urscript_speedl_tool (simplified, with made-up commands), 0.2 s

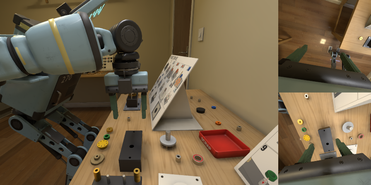R -36 176 345, 0 100 1, 100 0 -5, 72. L -63 49 1125, 0 100 0, -5 0 -100, 110. Base. Camera 297, -1 30 95, 100 5 0

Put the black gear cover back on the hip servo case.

right: speedl(in_tool([-0.092, 0.015, 0.091, 0.00, 0.00, 0.00]), a=5)
right: rq_move(88)
left: speedl(in_tool([0.000, 0.000, 0.000, 0.00, 0.00, 0.00]), a=5)
left: rq_move(0)
set_base([0.000, 0.000, 0.00])
